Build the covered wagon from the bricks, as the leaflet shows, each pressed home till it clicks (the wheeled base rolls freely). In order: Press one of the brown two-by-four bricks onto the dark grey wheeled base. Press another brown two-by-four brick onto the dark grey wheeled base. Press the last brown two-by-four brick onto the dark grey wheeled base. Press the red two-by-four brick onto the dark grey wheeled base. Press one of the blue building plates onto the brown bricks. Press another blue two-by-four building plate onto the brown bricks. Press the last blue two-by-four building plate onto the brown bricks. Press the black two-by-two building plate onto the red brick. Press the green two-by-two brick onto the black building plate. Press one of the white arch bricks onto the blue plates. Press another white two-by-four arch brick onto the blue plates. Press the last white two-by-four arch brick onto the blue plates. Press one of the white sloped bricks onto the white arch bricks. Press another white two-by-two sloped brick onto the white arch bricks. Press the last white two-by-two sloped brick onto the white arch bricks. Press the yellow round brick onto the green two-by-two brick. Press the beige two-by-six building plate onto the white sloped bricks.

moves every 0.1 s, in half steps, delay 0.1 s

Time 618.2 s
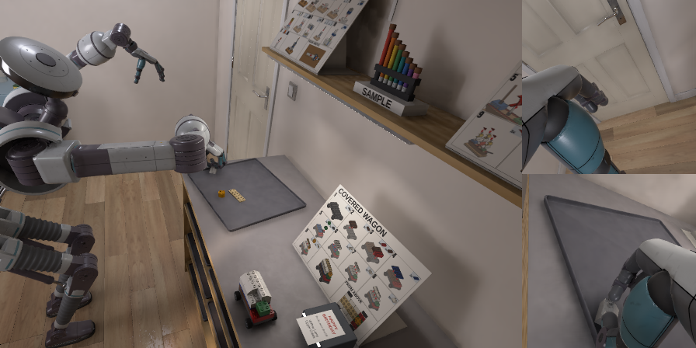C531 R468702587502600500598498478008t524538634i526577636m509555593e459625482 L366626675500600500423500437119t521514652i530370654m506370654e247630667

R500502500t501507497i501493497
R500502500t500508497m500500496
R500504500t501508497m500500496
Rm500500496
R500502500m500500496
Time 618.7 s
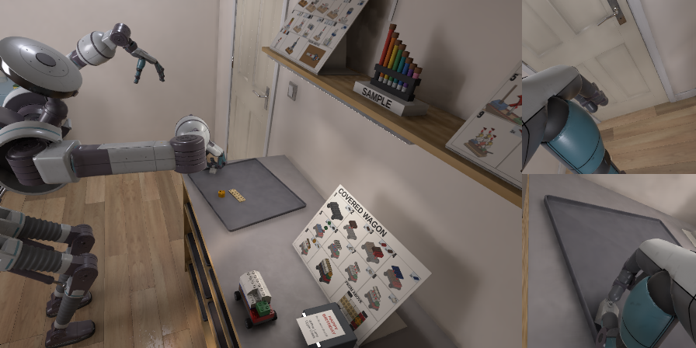C531 R468703587502600500598498478007t524538634i526577636m509554586e459625482 L366626675500600500423500437119t521514652i530370654m506370654e247630667

hold
Rm500500496
hold
Rm500501497
hold
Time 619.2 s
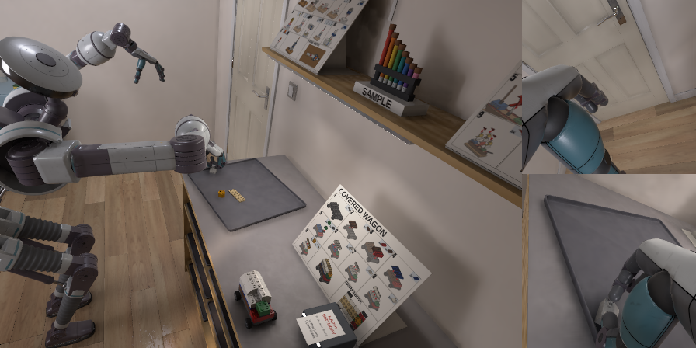C531 R468703587502600500598498478007t524538634i526577636m509555580e459625482 L366626675500600500423500437119t521514652i530370654m506370654e247630667

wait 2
R500498500
R502496499
R502494499
R500492500
R500490500
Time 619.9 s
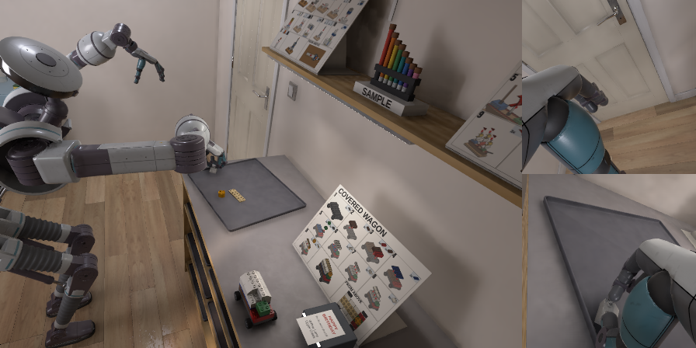C531 R468702587502600500598498478008t524538634i526577636m509555579e459625482 L366626675500600500423500437119t521514652i530370654m506370654e247630667

R500490500
hold
hold
hold
R500494500
R500488500
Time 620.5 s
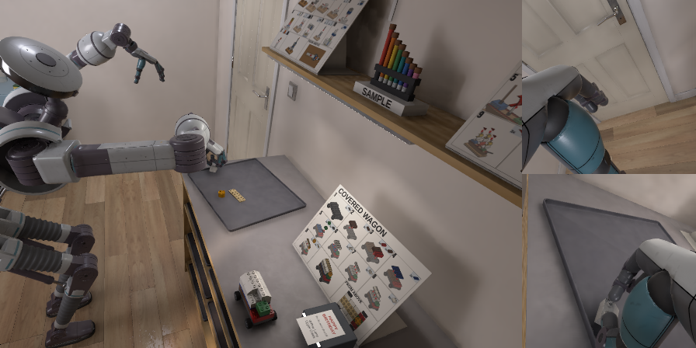C531 R468700587502600500598498478008t524538634i526577636m509555579e459624481 L366626675500600500423500437119t521514652i530370654m506370654e247630667

R500476500
R499468498
R502456493500502500500e498474490
R507450485e498470484
R515450467499504503500e500472466
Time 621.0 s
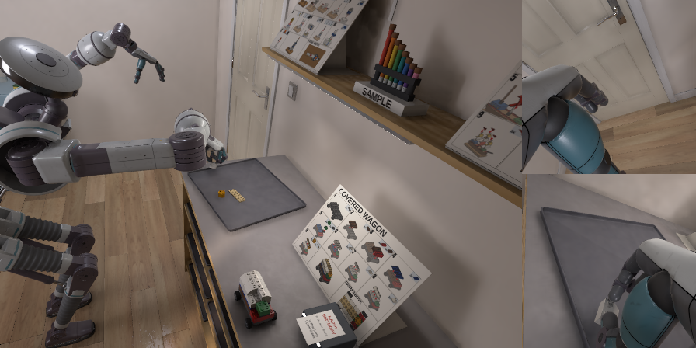C531 R468693586502600500597498477008t524538634i526577636m509555579e459621480 L366627675500600500423500437119t521514652i530370654m506370654e247630667

R524456449499506503500e502476448
R533472426500508500500e504486430
R538486412500510500500e504496418
R540490406500510500500e500494413
R540490406498512501500
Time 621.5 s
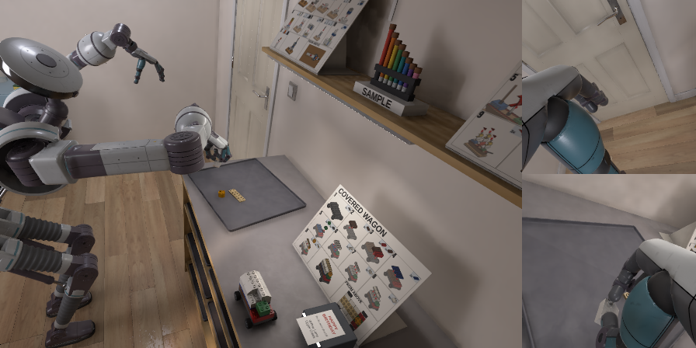C531 R475684570501600500596499472008t524538634i526577636m509555579e459616465 L366627675500600500423500437119t521514652i530370654m506370654e247631667

R538490407498512501500
R539490409500512500500e491500418
R541490408500514500500e488496421
R540488406498514501500e486502422
R540490406498514501500e484504427
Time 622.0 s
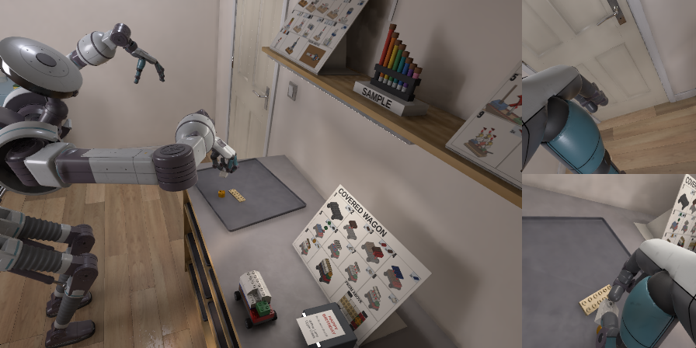C531 R486681546501600500592499461008t524538634i526577636m509555579e457615442 L366627675500600500423500437119t521514652i530370654m506370654e247630667

R540494406498516501500e481504426 Le503504501
R540490406500516500500e479504427
R540486406499516498500e476502430 Le497494499
R539492404497516499500e477504436
R542492410498516501500e478508440
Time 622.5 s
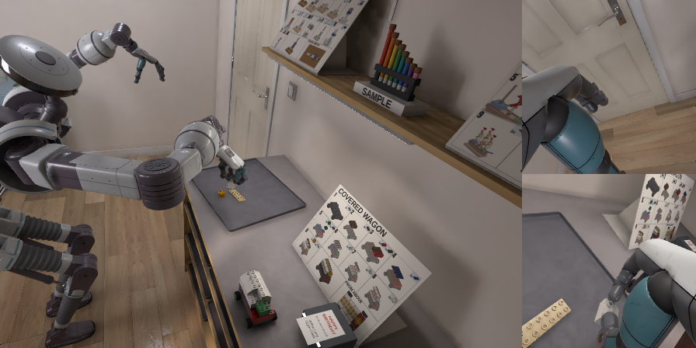C531 R496678520501600500586499448008t524538634i526577636m509555579e452616421 L366626674500600500423500437119t521514652i530370654m506370654e247629667

R545486413500516500500e477506443 Le500496500
R543492408500518500500e476508445
R539498403498518501500e474512448
R538490407499516498500e472506448
R534496407497516499500e473512450
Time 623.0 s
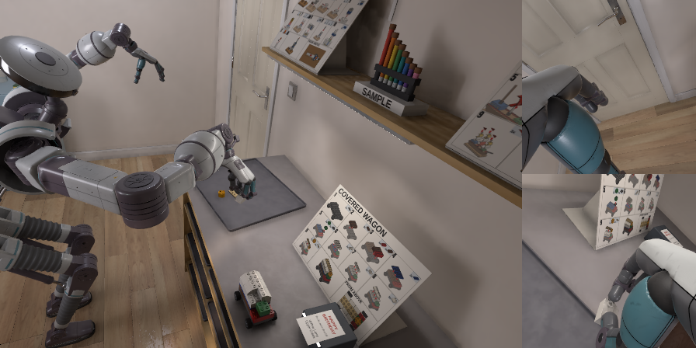C531 R508676495501600500577499436008t524538634i526577636m509555579e445618406 L366626674500600500423500437119t521514652i530370654m506370654e247630667

R534490407499518498500e472508453
R531494404498518501500e473510457
R529490404500516500500e471510455
R529490406500516500500e472508459
R524496404497516499500e470512458
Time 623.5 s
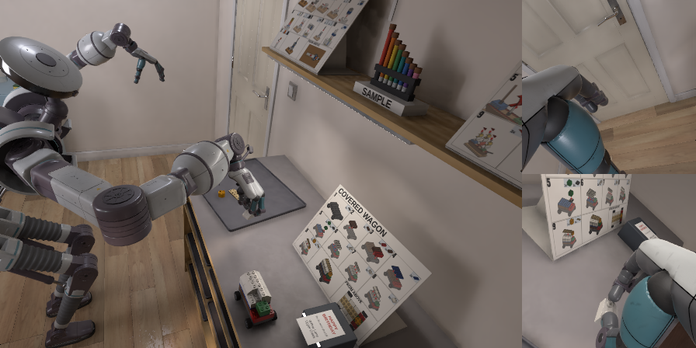C531 R516673470500600499566499425008t524538634i526577636m509555579e437621393 L366626675500600500423500437119t521514652i530370654m506370654e247630667

R521496401497516499500e467514457
R516496398500514500500e464516456
R513494397500514500500e465514457
R510496398497514499500e467514461
R507498397497514499500e465516462
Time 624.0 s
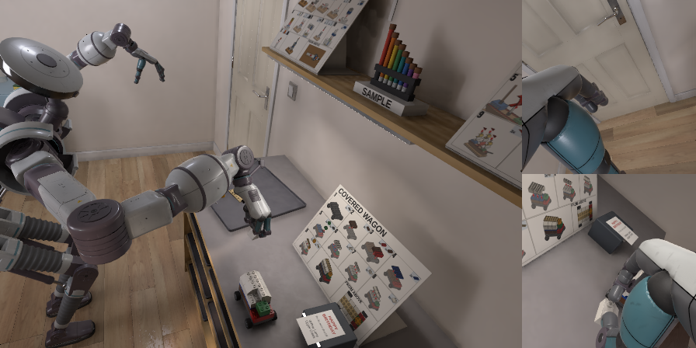C531 R522672443500600499555499416008t524538634i526577636m509555579e429625381 L366626675500600500423500437119t521514652i530370654m506370654e247630667

R504498396500514500500e462518461
R502496397500512500500
R503494399499512498500
R505496402497510499500
R504498407498510501500
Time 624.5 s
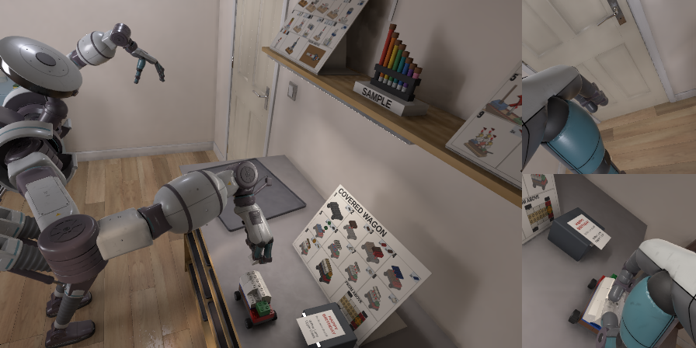C531 R523671415500600499544499410008t524538634i526577636m509555579e419630371 L366626675500600500423500437119t521514652i530370654m506370654e247630667

R503506416500508500500
R503516427499506498500
R502528448497504499500
R502538470
R502538489
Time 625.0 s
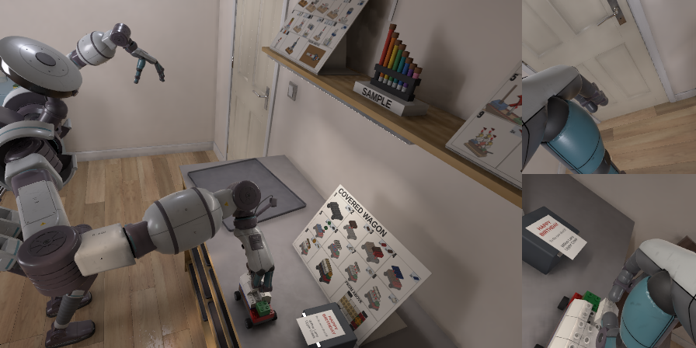C531 R524674394500600499538499407008t524538634i526577636m509555579e412633366 L366626674500600500423500437119t521514652i530370654m506370654e247630667

R501534497500502500500
R500522500
R500512500
hold
R500502500
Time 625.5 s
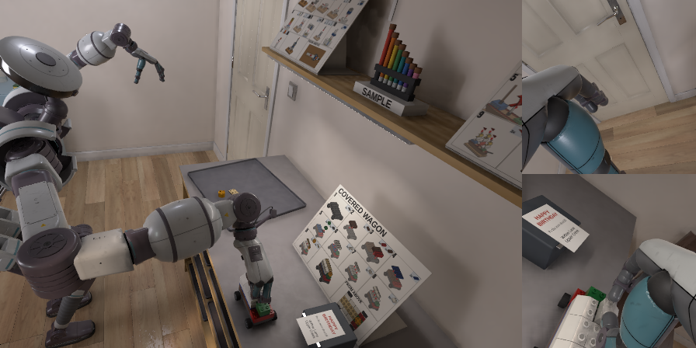C531 R524682393500600498537499407008t524538634i526577636m509555579e411634365 L366626675500600500423500437119t521514652i530370654m506370654e247630667

hold
hold
R501500502
R501502504
R502502506
R502504506
